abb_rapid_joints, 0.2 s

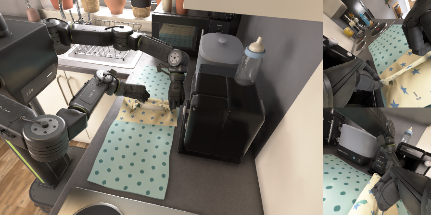R joints 82 17 -96 110 19 -72 108, 522 103 66, 31 38 -87, 94 5 35, 0, tips 18 36 68, 15 37 103, 5 37 63, -9 33 56, -19 32 50. L joints 87 18 -87 46 118 -69 -61, 646 72 58, 0 0 -100, -13 99 0, 0, tips 12 -33 106, 14 -43 105, 5 -38 52, -9 -36 47, -18 -35 43. Torso joints 707. Camera 709 -511 615, -13 71 -69, 98 21 3
T_ROB_R: MoveAbsJ [81.9,17.0,-95.5,110.4,18.9,-71.8,108.1], vmax, fine, tool0;
T_ROB_R: g_MoveTo 0.0;
T_ROB_R: Set_thumb [17.6,36.5,67.6];
T_ROB_R: Set_index [15.5,36.9,103.4];
T_ROB_R: Set_middle [5.0,36.5,62.6];
T_ROB_R: Set_ring [-8.6,33.5,56.1];
T_ROB_R: Set_little [-18.7,32.3,50.1];
T_ROB_L: MoveAbsJ [86.8,18.3,-86.8,46.1,117.8,-69.0,-61.2], vmax, fine, tool0;
T_ROB_L: g_MoveTo 0.0;
T_ROB_L: Set_thumb [11.9,-33.0,105.6];
T_ROB_L: Set_index [13.9,-43.2,105.4];
T_ROB_L: Set_middle [5.3,-37.5,52.4];
T_ROB_L: Set_ring [-8.5,-35.7,47.0];
T_ROB_L: Set_little [-18.3,-34.7,42.8];
Set_torso [707.4];

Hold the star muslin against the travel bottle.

T_ROB_R: Set_thumb [17.7,37.0,67.2];
T_ROB_R: Set_index [15.2,38.5,103.6];
T_ROB_R: Set_middle [5.1,36.0,63.2];
T_ROB_R: Set_ring [-8.7,33.1,56.2];
T_ROB_R: Set_little [-18.2,32.4,49.8];
T_ROB_L: MoveAbsJ [86.6,15.2,-86.4,41.7,117.8,-69.7,-62.5], vmax, fine, tool0;
T_ROB_L: Set_thumb [14.8,-56.2,95.7];
T_ROB_L: Set_index [17.8,-25.0,96.6];
T_ROB_L: Set_middle [5.3,-37.5,52.3];
T_ROB_L: Set_ring [-9.0,-35.1,47.5];
T_ROB_L: Set_little [-17.7,-33.9,43.5];
